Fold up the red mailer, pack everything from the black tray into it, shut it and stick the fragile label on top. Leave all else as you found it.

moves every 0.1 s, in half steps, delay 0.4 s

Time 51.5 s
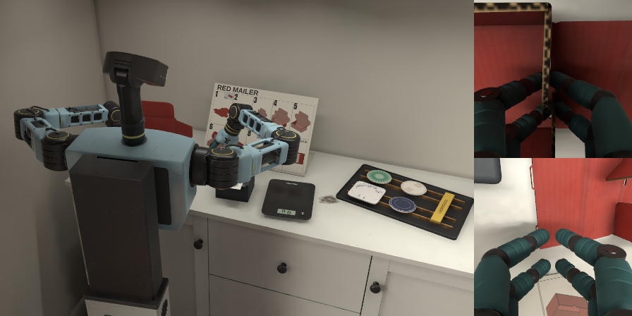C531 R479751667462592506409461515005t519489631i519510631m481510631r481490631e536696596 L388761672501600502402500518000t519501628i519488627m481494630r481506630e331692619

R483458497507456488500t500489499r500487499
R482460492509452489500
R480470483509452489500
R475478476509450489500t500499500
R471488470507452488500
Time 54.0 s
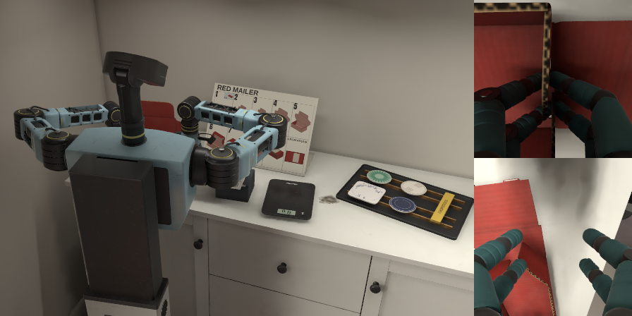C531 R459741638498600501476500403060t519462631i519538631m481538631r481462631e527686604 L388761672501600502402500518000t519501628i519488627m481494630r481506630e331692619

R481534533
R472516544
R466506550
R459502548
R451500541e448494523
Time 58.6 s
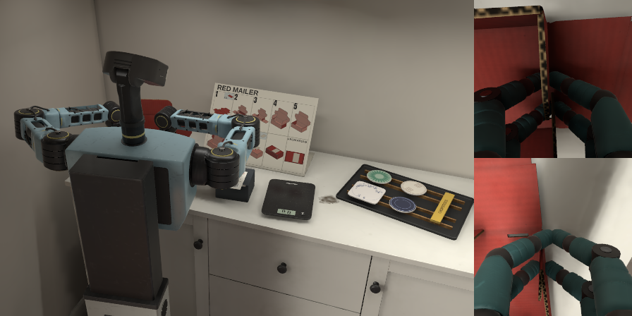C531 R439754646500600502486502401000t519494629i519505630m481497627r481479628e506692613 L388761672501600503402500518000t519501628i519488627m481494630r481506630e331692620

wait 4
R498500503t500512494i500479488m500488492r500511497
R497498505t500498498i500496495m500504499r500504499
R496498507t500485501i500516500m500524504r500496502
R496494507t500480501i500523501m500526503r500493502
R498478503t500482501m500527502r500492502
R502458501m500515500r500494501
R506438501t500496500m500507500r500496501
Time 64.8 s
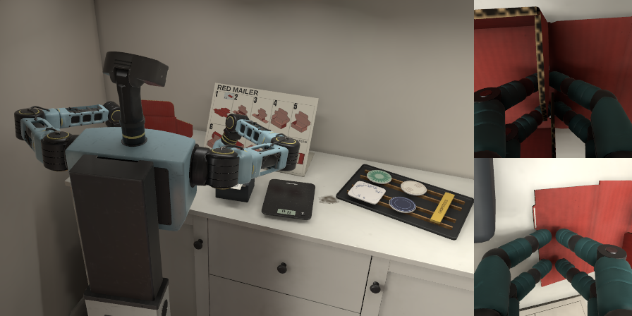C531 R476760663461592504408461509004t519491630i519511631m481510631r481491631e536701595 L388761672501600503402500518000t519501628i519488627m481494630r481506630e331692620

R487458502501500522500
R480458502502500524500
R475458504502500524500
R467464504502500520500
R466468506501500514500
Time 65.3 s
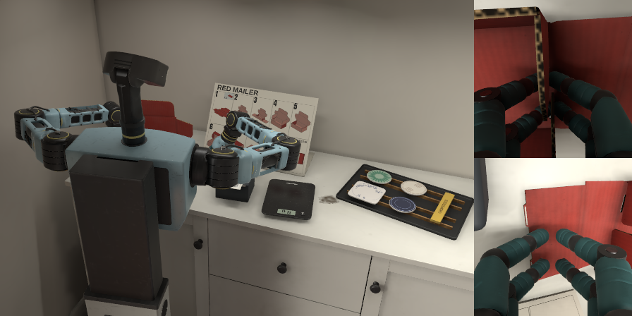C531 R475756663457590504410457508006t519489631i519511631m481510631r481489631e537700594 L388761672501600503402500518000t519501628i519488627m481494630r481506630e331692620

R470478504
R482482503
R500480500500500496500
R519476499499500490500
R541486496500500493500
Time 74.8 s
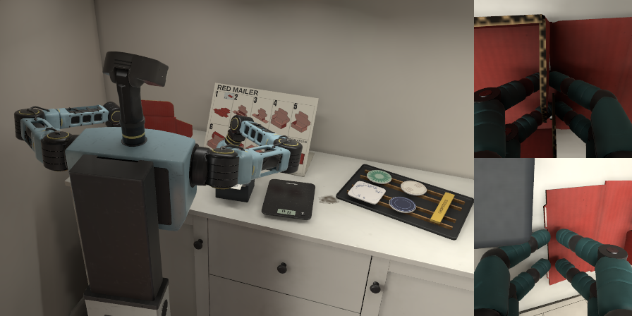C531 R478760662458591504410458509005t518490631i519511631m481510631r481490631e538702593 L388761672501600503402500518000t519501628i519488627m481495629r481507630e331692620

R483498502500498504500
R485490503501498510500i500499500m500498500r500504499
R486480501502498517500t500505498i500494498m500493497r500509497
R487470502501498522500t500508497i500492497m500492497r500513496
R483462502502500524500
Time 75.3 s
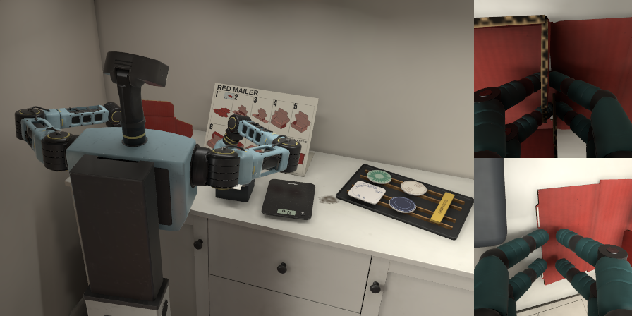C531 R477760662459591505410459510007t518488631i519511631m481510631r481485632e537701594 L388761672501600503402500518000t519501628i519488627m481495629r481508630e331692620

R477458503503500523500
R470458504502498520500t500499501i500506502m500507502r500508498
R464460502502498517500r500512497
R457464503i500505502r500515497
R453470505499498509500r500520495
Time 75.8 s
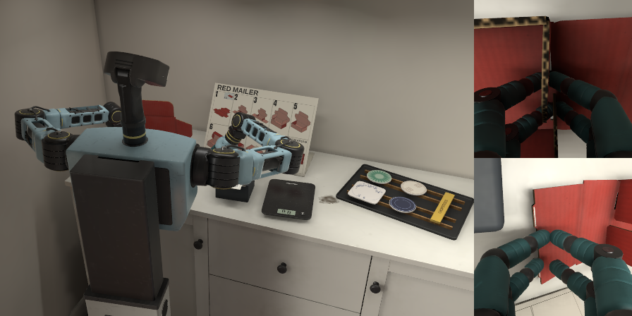C531 R476755662450586506414449509000t518491630i519505629m481503629r481481633e538702592 L388762672500600503402500518000t519501628i519488627m481496628r481508630e331692619

R456480504r500523494
R463490504r500526493 Lt499495496
R487486502498496499500r500519494 Lt499492494
R512482500500498493500r500515495 Lt499488492
R538488499499498495500t501494502e515482490 Lt500484490
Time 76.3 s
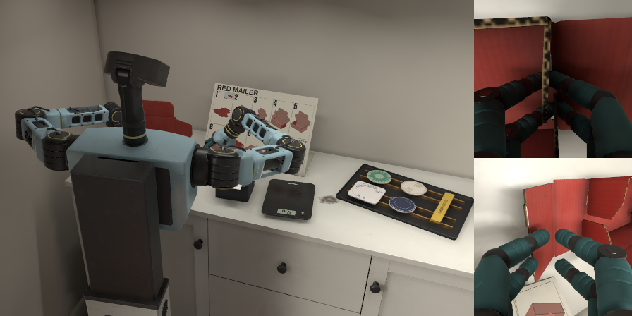C531 R472747663444582507418443510004t518490631i519510631m481510630r481475634e539701592 L388762672500600503402500518000t519501628i519488627m481496628r481508630e331692620

R558504496500498500500 Lt500483490
R568534495500498507500t500499500r500498500
R564558493502500513500m500499500r500493502
R547564495501500514500t500501500r500491503
R530558496500500512500
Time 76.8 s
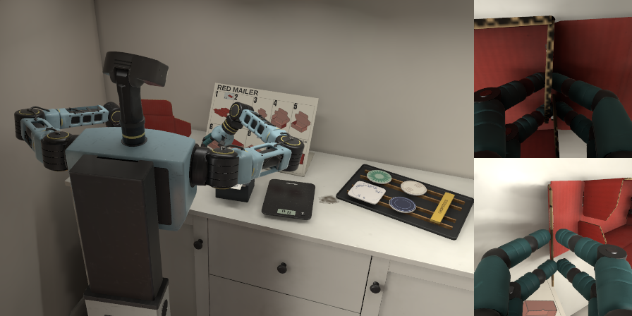C531 R472744663445583506417445509005t518489631i519510631m481511631r481498629e538699593 L388762672501600503402500518000t518501627i519488627m481496628r481508630e331692620

R512538500500500507500
R503522499
hold
hold
hold
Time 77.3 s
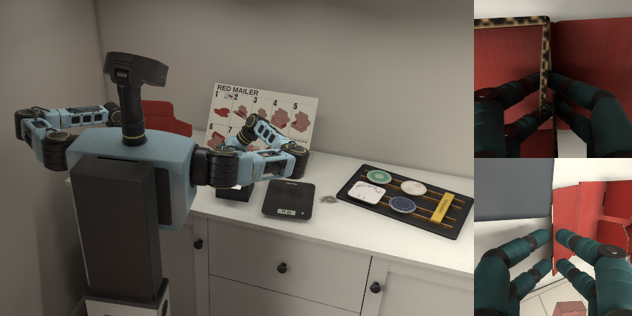C531 R482752661439579506421439508005t519489631i519510631m481511631r481491631e542703587 L388762672501600503402500518000t518500627i519486628m481496628r481508630e331693620

hold
R491510504499500502500t500492500i500509500m500508500r500491500
R483516506500500504500
R470520508t500493500
R464516507
R460512505t500499500
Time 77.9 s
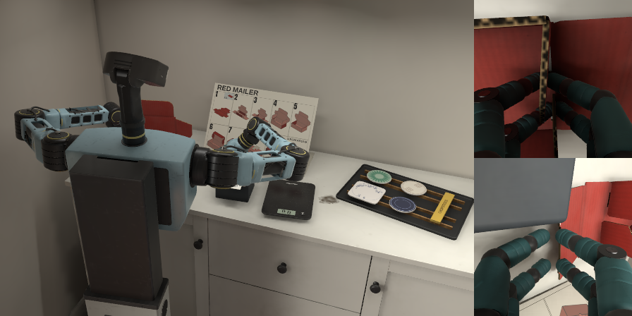C531 R483755661438578506422438508005t519489631i519511631m481511631r481490631e542704586 L388762672501600503402500518000t518500627i519486628m481496628r481508630e331693620

R463508504
R473504503
hold
hold
hold
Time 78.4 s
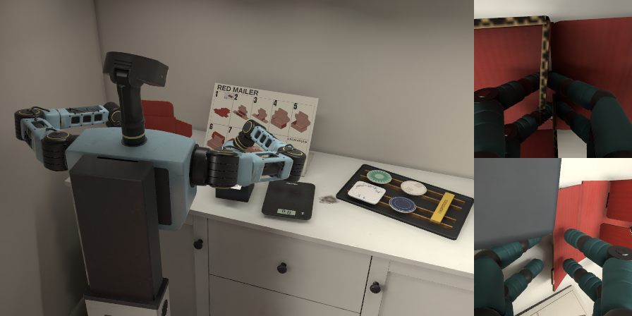C531 R477758662436577506424436508022t519481631i519519631m481519631r481481631e540707588 L388762672501600503402500518000t518500627i519486628m481496628r481508630e331693620

hold
Rt500505500i500495500m500495500r500505500
hold
Rt500505500i500495500m500495500r500505500
Rt500506500i500495500m500495500r500505500
Rt500505500i500495500m500495500r500505500
Rt500506500i500495500m500495500r500505500
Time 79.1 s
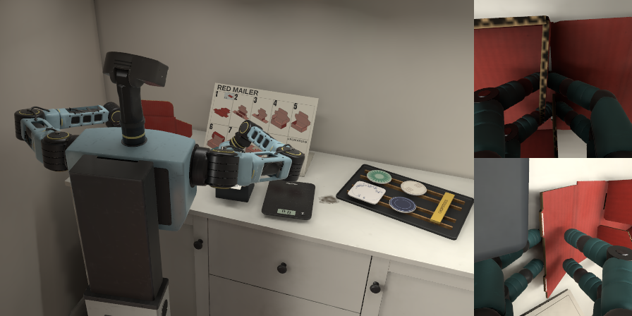C531 R475758662436577506424436508022t519481631i519519631m481519631r481481631e539707589 L388762672501600503402500518000t518500627i519486628m481496628r481508630e331693620

Rt500506500i500495500m500495500r500505500
Rt500501500i500495500m500497500r500505500
R492492502499500497500t500502499i500498499m500498499r500502499
R481478505499500495500t500509495i500488494m500487494r500512494
R469462505499500490500t500517492i500479488m500478488r500522488e493474519
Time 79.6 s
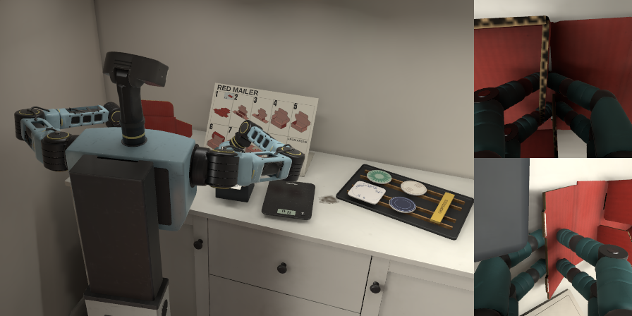C531 R475758662436577506424436508004t519490631i519511631m481510631r481490631e539707589 L388762672501600503402500518000t518500627i519486628m481496628r481508630e331693620

R462450506499500486500t500520489i500473484m500472483r500527483
R456448504498500476500t500518490
R453452505497500466500i500474484r500524485
R449458505496500459500r500523486
R446462506496500456500m500473483
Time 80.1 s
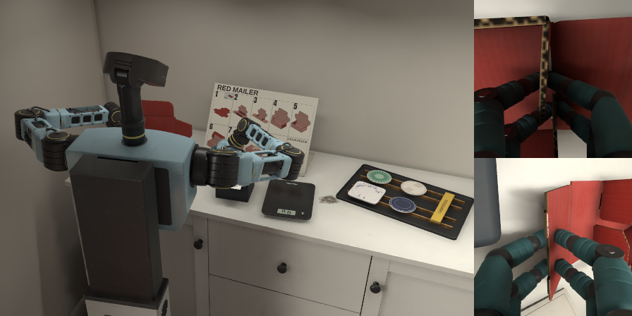C531 R473756663437578506423437508000t519493631i519508631m481508631r481492631e538706590 L388762672501600503402500518000t518500627i519486628m481496628r481508630e331693620

R444466505495500453500
R443470506496500451500
R443474506496500451500
R443478506496500451500t500515492i500472482m500472482r500522487
R441480505498500452500e400454548
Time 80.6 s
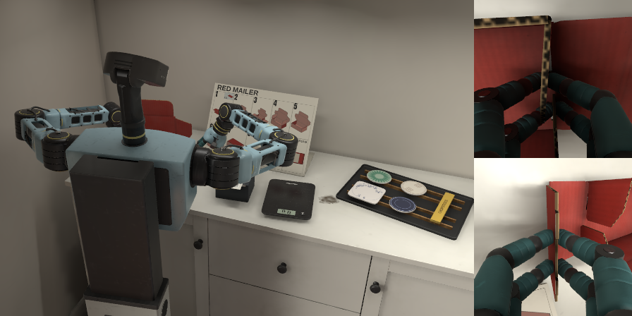C531 R465747663456590504411456509000t519495630i519508631m481508631r481495629e533697598 L388762672501600503402500518000t518500627i519486628m481496628r481508630e331693620

R441486505498500452500e392458543
R440490507498500452500e382462536 Le505504503
R439494506497500454500
R437498505497500454500t500514493i500472482r500521488
R434502506497500454500
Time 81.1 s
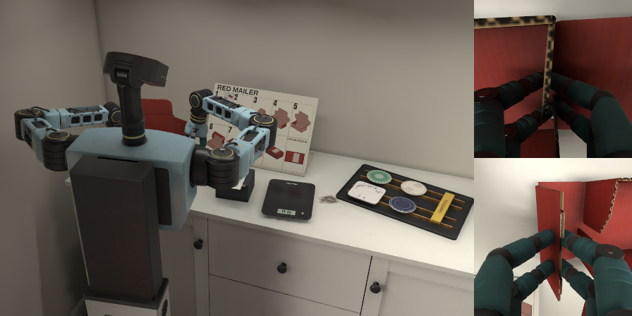C531 R456742664487599501401487510000t519495629i519509631m481508631r481495629e517688609 L388762672501600503402500518000t518500627i519486628m481496628r481508630e331693620

R439508506497500457500
R443510506499500465500
R456510504500500477500
R470508504i500471481m500471481r500520489
hold
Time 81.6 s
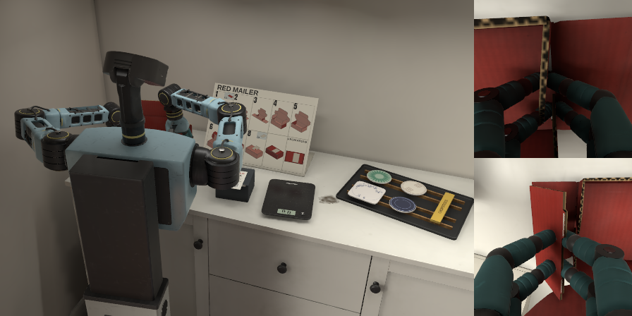C531 R447741665520598498402520509000t519496629i519509631m481509632r481496629e492683615 L388762672500600503402500518000t518499627i519486628m481496629r481508630e331692620

hold
hold
hold
R503492502501500514500t500510495i500477486m500477486r500515492
R521474500502500524500t500504499i500492497m500492497r500505498
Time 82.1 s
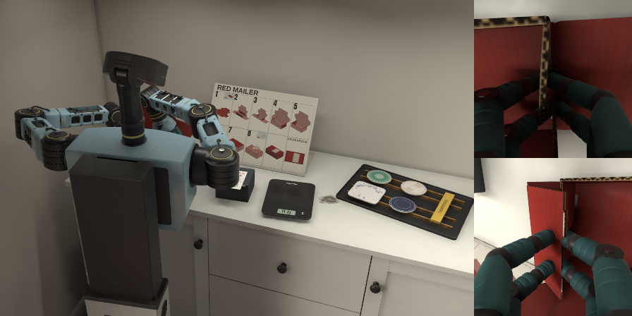C531 R441741666538593497408538509000t519495629i519509632m481509632r481495629e473684613 L388762672500600503402500518000t518499627i519486628m481496629r481508630e331692620

R543458497502500536500t500499500i500501500m500501500r500499500
R565450496503500543500t500496500i500503500m500503500r500497500
R576454496502500548500t500495500i500505499m500505499r500495500e667482491
R579464495503500550500t500481501i500516499m500517499r500481501
R581476496503500550500t500484501i500514499m500514499r500480501
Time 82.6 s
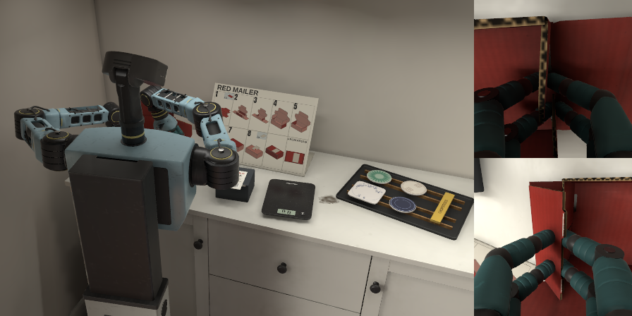C531 R442739665533594497406533509000t519495629i519510632m481510632r481495629e477683614 L388762672501600503402500518000t518499627i519486628m481495629r481508629e331692620

R580484493503500550500t500489501i500509499m500509499r500486501
R579492495503500550500i500503500r500495501
R577498494503500550500t500499501
R572508496503500550500
R566518494501500549500
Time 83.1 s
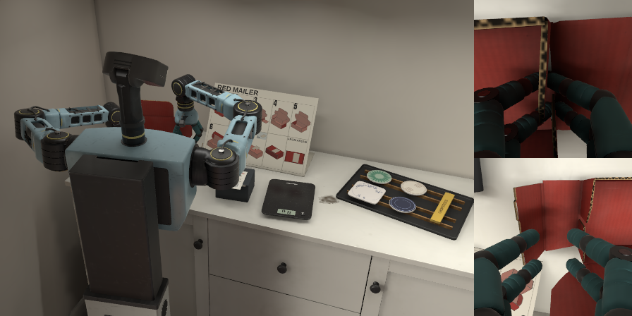C531 R455731664502600501400502510030t519477630i519524631m481524631r481477630e507680613 L388762672501600503402500518000t518499627i519486628m481495629r481508629e331692620

R556528495501500549500
R550538497501500549500
R548546498504500549500e554548443
R545550498503500546500
R538544499504500541500
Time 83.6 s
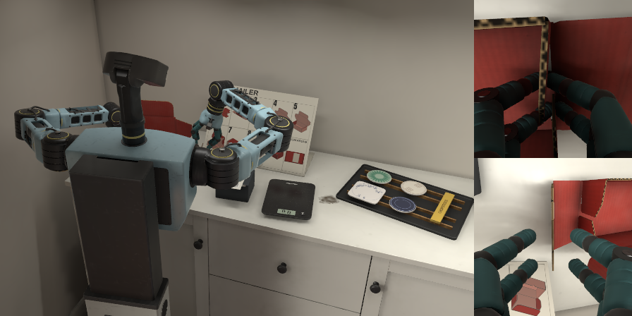C531 R468731663468595504406468509034t519475631i519525631m481525631r481475631e530687602 L388762672501600503402500518000t518499627i519486628m481495629r481508629e331692620

R531536499503502532500
R518524501502502520500
hold
R500506500500500504500
hold
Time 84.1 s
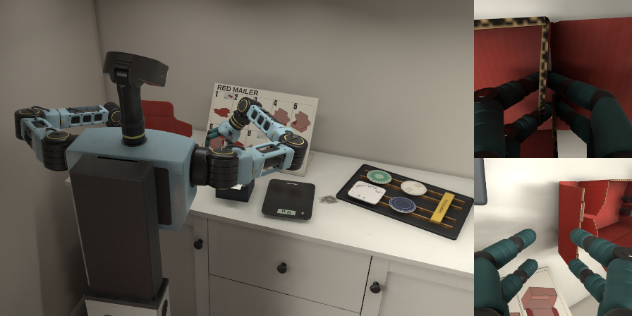C531 R477739662440580505421440508034t519475631i519525631m481525631r481475631e541697591 L388762672501600503402500518000t518499627i519486628m481495629r481508629e331692620

R497500501
hold
R496502502t500495500i500504500m500504500r500496500
R489518503500500500500 L498522496
R477536503501500503500 L498518496
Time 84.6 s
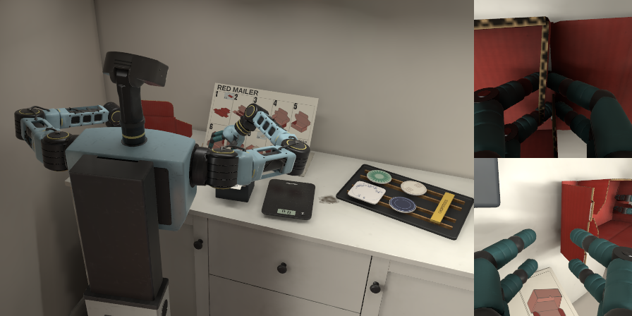C531 R478741662435575506425434508034t519475631i519525631m481525631r481475631e542700588 L388762672501600503402500518000t518499627i519486628m481495629r481508629e331692620

R459552504500500504500t500499500
R441552503501500505500
R423526506
R408494507
R400470509e465488540
R397460510
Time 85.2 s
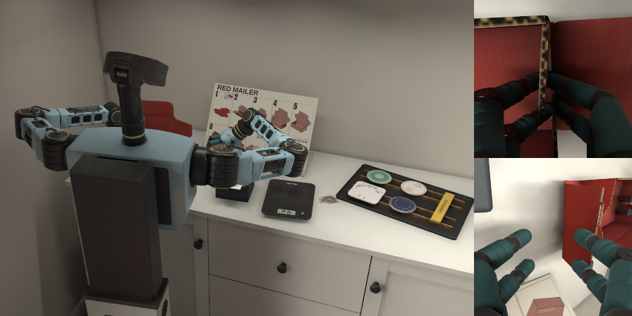C531 R475746663434574506426433508042t519471631i519529631m481529631r481471631e541702589 L388762672501600503402500518000t518499627i519486628m481495629r481508629e331692620

R397468510
R400478509499500502500
R405488508501500503500
R417496507
R437502505508504491500i500501500
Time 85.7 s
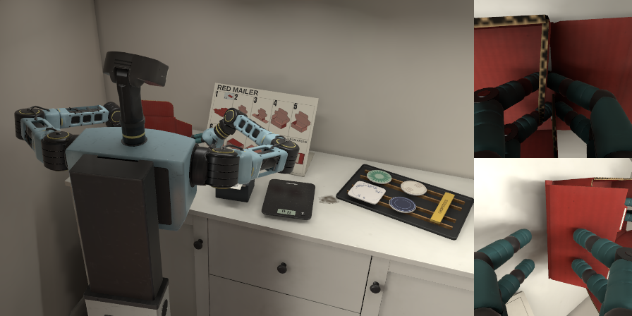C531 R457744664433574507427432507041t519471631i519528631m481529631r481471631e535703595 L388762672501600503402500518000t518499627i519486628m481495629r481508629e331692620

R459504506513506478500
R476506505517508466500
R484506504519508460500e480454523
R484508507520508458500r500501500e474454524
R486510508521508456500e469452526
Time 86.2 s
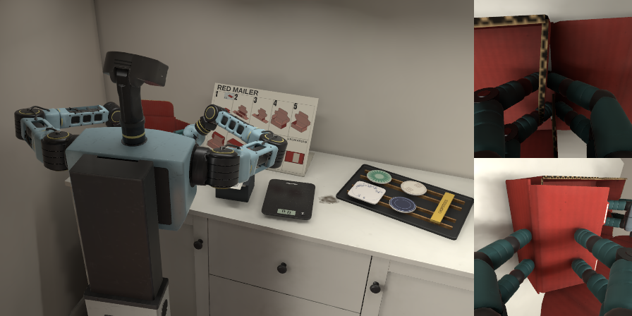C531 R441742666434575508426433507043t519471631i519529631m481529631r481471631e526703602 L388762672501600503402500518000t518499627i519486628m481495629r481508629e331692620

R488510509521508456500t500502499
R488510509521508456500r500502500
R489510507521508456500i500499500
R489512507522508455500
R491512508522508455500i500498500m500499500r500503499
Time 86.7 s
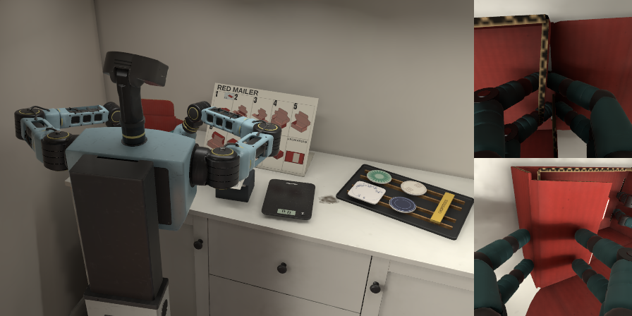C531 R438744667456588521411455504044t519470631i519530631m481529631r481470631e522695606 L388762672501600503402500518000t518499627i519486628m481495629r481508630e331692620

R492512509522508455500t500504500i500493499m500494499r500507499
R492512509521508456500t500505500i500491499m500492499r500509499
R494514510521510456500i500492499m500494499r500508499
R494514510522510455500t500502500i500496500m500499500r500505499
R494514510521508456500t500499500i500501500m500502500r500502499
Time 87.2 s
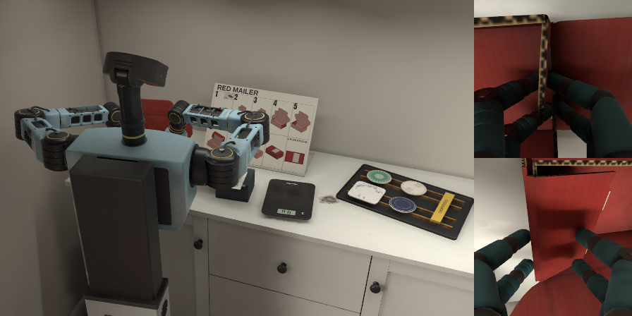C531 R437747669485593534402482504043t519471631i519530631m481529631r481471631e514688611 L388762672501600503402500518000t518499627i519486628m481495629r481508630e331692620

R496512507524504467500m500504501r500501500
R502508504526502483500i500503501r500501500
R508506498534498494500t500499500m500503501r500501500e504492500
R512502495538496499500i500501500 Le505508503
R513500494541496501500m500503500r500499500
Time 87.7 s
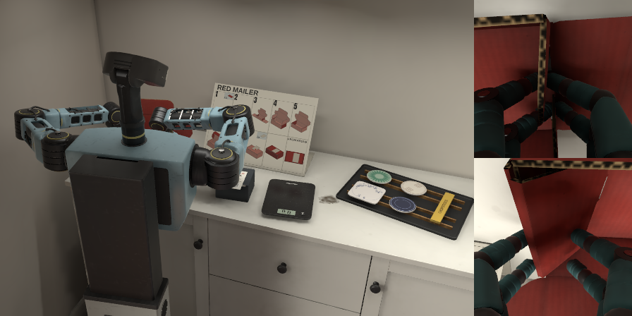C531 R437750671513587547401510510038t519473631i519526630m481524630r481472631e501684614 L388762672501600503402500518000t518499626i519486628m481495629r481508630e331692620

R513498494543496502500i500499500r500499500e515496497
R512492495543496502500m500502500
R511490497543496502500i500497500
R508490498536496502500i500496500
R507492500527498502500i500495500
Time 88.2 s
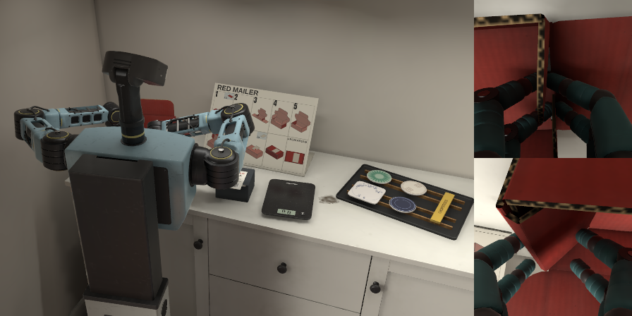C531 R439750672516573566401512511044t519472631i519531631m481528631r481472631e500683614 L388762672501600503402500518000t518499626i519486628m481495629r481508630e331692620

R504494500516498500500i500494499
hold
Ri500494499
Ri500494499
hold
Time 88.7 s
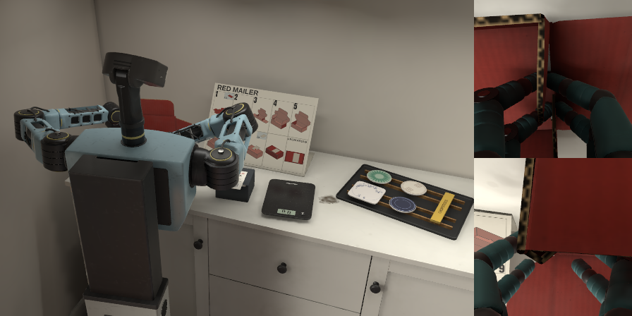C531 R440747672514555583401508511044t519472631i519532631m481529631r481471631e502683614 L388762672501600503402500518000t518499626i519486628m481495629r481508630e331693620

Ri500493499
Rt500504500i500497500m500495500r500505500
Ri500499500
Rt500504500i500501500r500505500
Rt500504500i500499500m500495500r500505500
Rt500504500i500499500r500505500
R500502500t500504500i500499500m500496500r500505500
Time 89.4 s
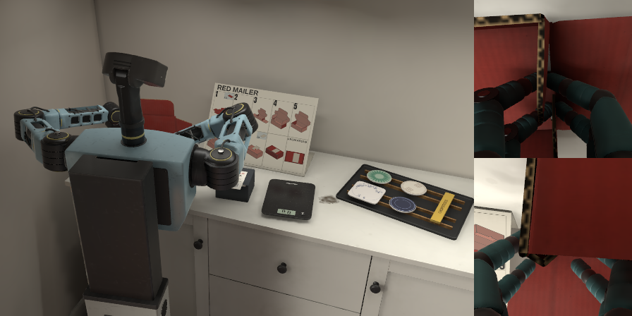C531 R440747672513553584401508511041t519473631i519531631m481527631r481473631e502683614 L388762672501600503402500518000t518499626i519486628m481495629r481508630e331693620

Rt500504500m500496500r500505500
Rt500504500m500496500r500505500
Rt500504500m500496500r500505500
Rt500504500m500496500r500505500
Rt500504500m500496500r500505500
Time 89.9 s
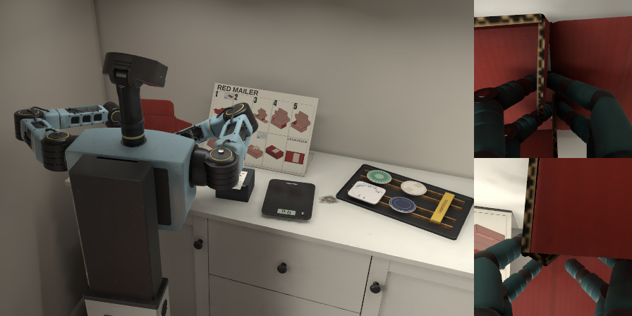C531 R440747672513553584401508511036t519480631i519532631m481521631r481481631e502683614 L388762672501600503402500518000t518499626i519486628m481495629r481508630e331693620

Rt500504500m500496500r500505500
Rt500499500m500496500r500505500
R500502500501500498500m500496500r500505500
R499504502500500496500m500496500r500505500
R497508501500500493500m500496500r500505500
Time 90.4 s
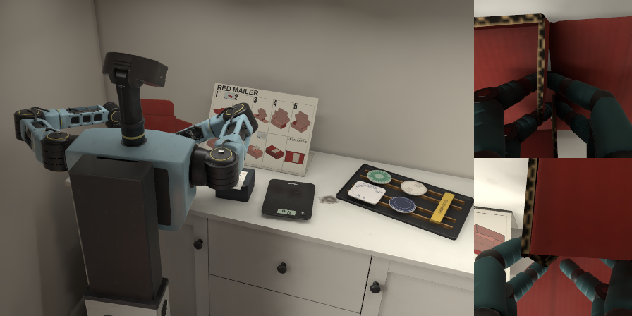C531 R440747672514553584401508511031t519485631i519532631m481515631r481488631e502683614 L388762672501600503402500518000t518499626i519486628m481495629r481508630e331693620

R497510501499500490500m500496500r500503500
R498510499500500488500m500496500
R498508499498500487500m500495500
R500506500499500490500t500504499i500492499m500493497r500508497
Rt500513495i500479495m500482490r500520489
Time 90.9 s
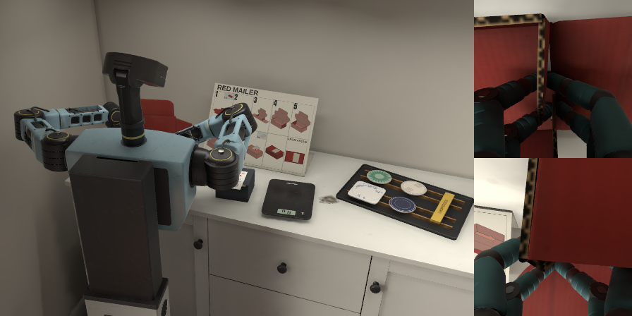C531 R440748672515552584401510511032t519484631i519532631m481509631r481495631e502683614 L388762672501600503402500518000t518499626i519486628m481495629r481508630e331693620

Rt500520490i500467488m500472481r500530479
Rt500519490i500468488m500471480r500532478
Rt500520490i500478491m500470480r500532478
Ri500489496r500532478
R492502498t500514494i500493498m500472482r500530480
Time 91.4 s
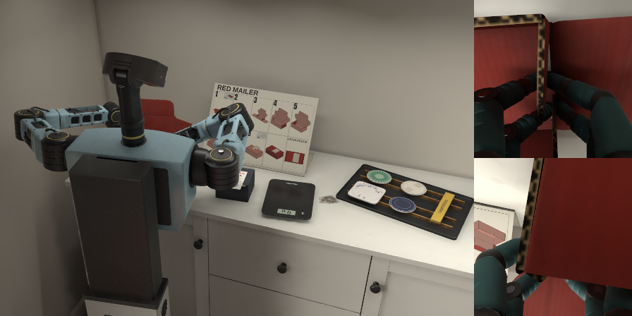C531 R440748672518552584402516511021t519488630i519525630m481506631r481495631e499683614 L388762672501600503402500518000t518499626i519486628m481495629r481508630e331693620

R492504498t500511495i500496499m500475485r500527483
R491508499t500509496i500499500m500478487r500524486
R491512499t500508497i500501501m500480489r500522488
R492516498t500507497i500502501m500482490r500521489
R491520499t500507497i500502501m500483491r500520489
R491522499t500508497m500486493r500519490
R491522499t500506498i500497499m500487493
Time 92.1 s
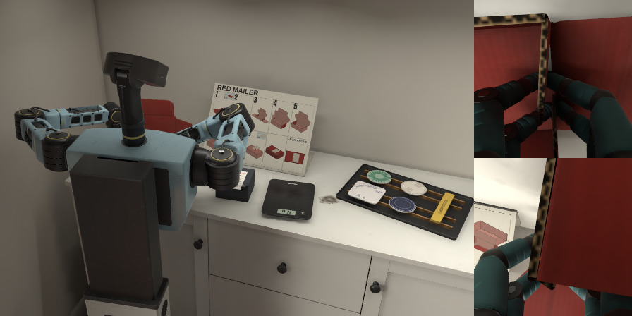C531 R441749672519552584402517512005t519491629i519512627m481506631r481496631e499684614 L388762672501600503402500518000t518499626i519486628m481495629r481508630e331693620

R493524500
Rm500488494r500519491
Rt500506498i500498499
Rr500519491
hold
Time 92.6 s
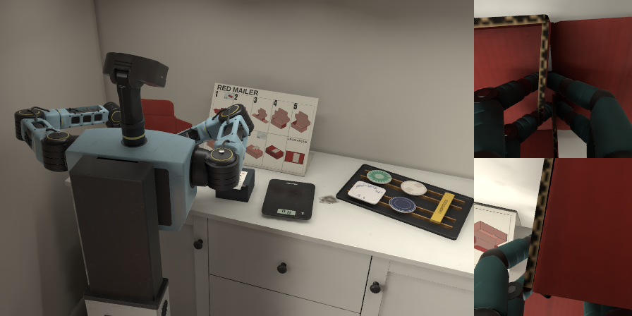C531 R441749672519550584402517512009t518491629i519516629m481503629r481495632e498684615 L388762672501600503402500518000t518499626i519486628m481495629r481508630e331693620

Rm500489494
hold
hold
R496524500
R496526500
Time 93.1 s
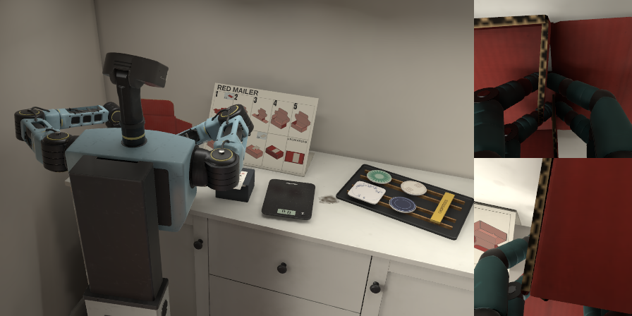C531 R441749672519549585402517512009t518490630i519515628m481503630r481494632e498685615 L388762672501600503402500518000t518499626i519486628m481495629r481508630e331693620

R496528500
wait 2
Rt500509496i500495498m500484492r500522488
Rt500515492i500485493m500477485r500531480
R494524499t501517491i500481491m500473482r500534476
R493520500m500473481
R493518500t500517491
R493514500r500535475
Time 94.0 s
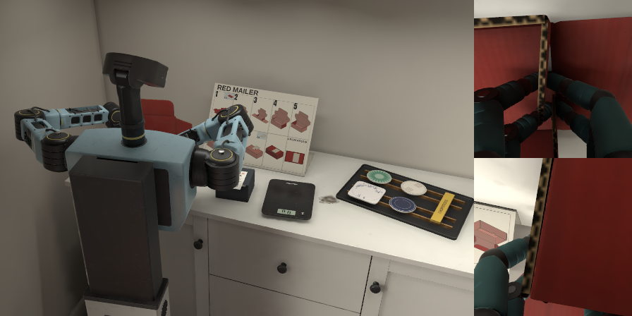C531 R441749672519549585402517512009t518490630i519515628m481503629r481495632e498685615 L388762672501600503402500518000t518499626i519486628m481495629r481508630e331693620

hold
R493512500m500472481
R493510500
R495508501
hold
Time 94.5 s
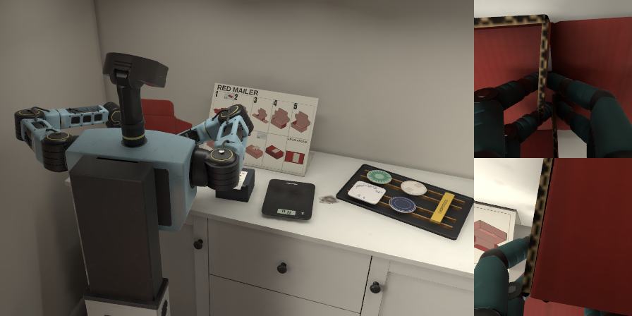C531 R441749672519549585402517512004t518491629i519511626m481503629r481495632e498685615 L388762672501600503402500518000t518499626i519486628m481495629r481508630e331693620

R496506500
hold
R494506499
hold
hold
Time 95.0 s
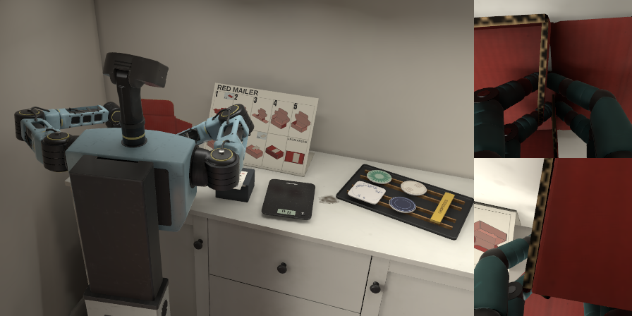C531 R441749672519550584402517512004t518491629i519511626m481503629r481495632e499684615 L388762672501600503402500518000t518499626i519486628m481495629r481508630e331693620

Rt500514493i500490495m500476485r500531480
Rt500511495i500494497m500479488r500527483
R493508500t500510496i500496499m500482490r500525486
R493512500t500508496i500498499m500483491r500524487
R493516500i500498499m500486492r500521488
R496518500t500507497i500499500m500487493r500521489
R496520500t500507497i500499500r500520489e495506501
R496522500i500501500m500487493e493504500
R496522500m500488494r500519490
Rt500506498
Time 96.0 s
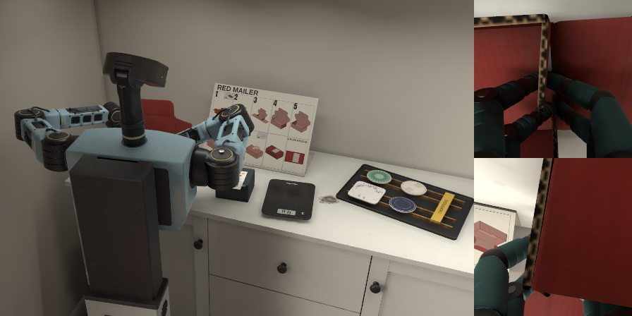C531 R441749672519551584402517512006t519490629i519512627m481503629r481494632e499684615 L388762672501600503402500518000t518499626i519486628m481495629r481508630e331693620

hold
Ri500499500
hold
hold
hold
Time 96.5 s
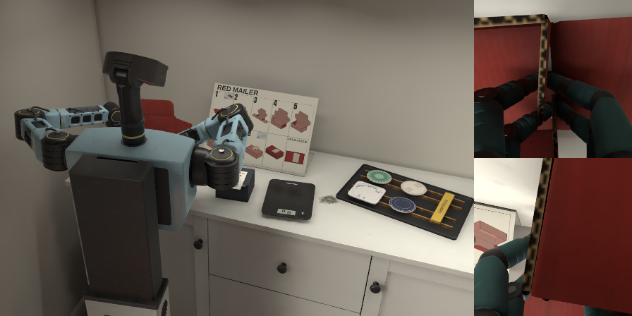C531 R441749672519550585402517512008t519490629i519514628m481504629r481494632e498684615 L388762672501600503402500518000t518499626i519486628m481495629r481508630e331692620

hold
R496524500
R496526500
R496528500
R496530500
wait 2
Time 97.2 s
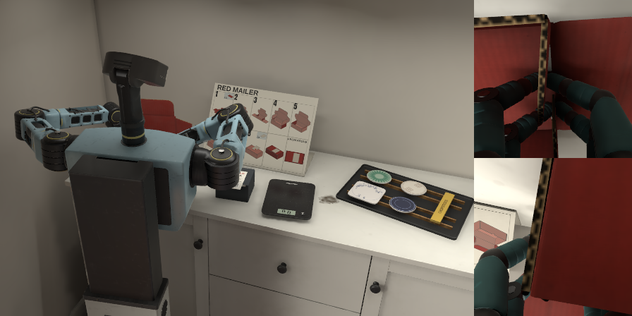C531 R441749672519550585402517512009t519490630i519515628m481503629r481494632e498684615 L388762672501600503402500518000t518499626i519486628m481495629r481508630e331693620

R496524502493498500500t500508497i500495499m500486493r500522489
R496516502492498498500t500515492i500485493m500477485r500531480
R496510502491498495500t500518490i500481491m500473481r500535476
R496506502492498493500
R496502502493498492500
